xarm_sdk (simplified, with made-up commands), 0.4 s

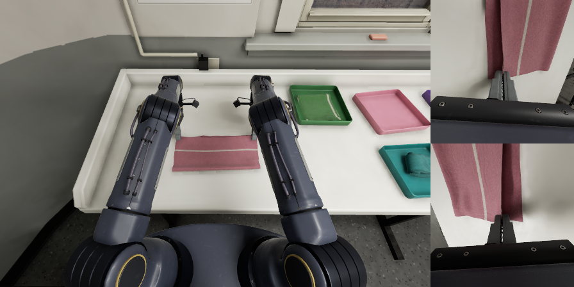R 562 -168 25, -50 4 -86, 87 0 -50, 2. L 560 161 26, -50 -3 -86, -87 0 50, 2. Base. Head 0 56. Camera 46 0 746, 55 0 -83, 0 -100 0
right.set_servo_cartesian([562.4, -168.0, 25.4, -149.9, -1.6, 88.7])
right.set_gripper_position(13)
left.set_servo_cartesian([560.3, 161.3, 25.8, 149.9, -1.7, -89.3])
left.set_gripper_position(14)
base.move(0.0, 0.0, 0.0)
head.move(0.1, 56.1)

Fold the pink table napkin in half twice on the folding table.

right.set_servo_cartesian([557.6, -167.3, 30.0, -156.8, 0.0, 89.8])
right.set_gripper_position(253)
left.set_servo_cartesian([554.2, 161.6, 29.6, 156.8, 0.0, -90.4])
left.set_gripper_position(253)
base.move(-0.1, 0.0, 0.0)
head.move(0.0, 56.1)
